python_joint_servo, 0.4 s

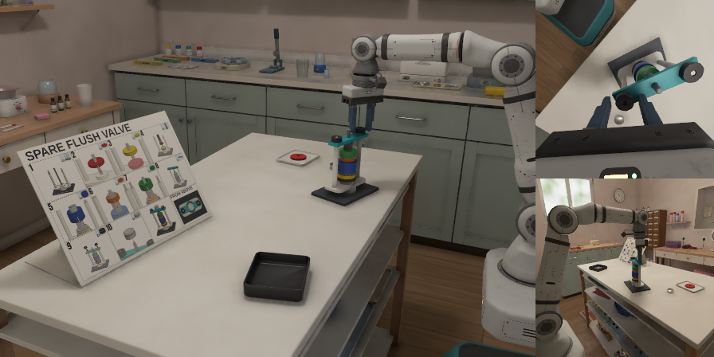R joints 7 13 81 1 86 36, 554 -61 188, 1 1 -100, 69 73 1, 45. Torso joints 245. Base. Camera 261 1426 597, 34 -87 -35, -93 -36 0
arm.servo_j([0.127, 0.219, 1.416, 0.010, 1.498, 0.627])
arm.gripper.move(0.045)
torso.move(0.245)
base.move(0.000, 0.000, 0.000)

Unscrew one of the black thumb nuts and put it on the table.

arm.servo_j([0.127, 0.220, 1.417, 0.010, 1.498, 0.626])
arm.gripper.move(0.039)
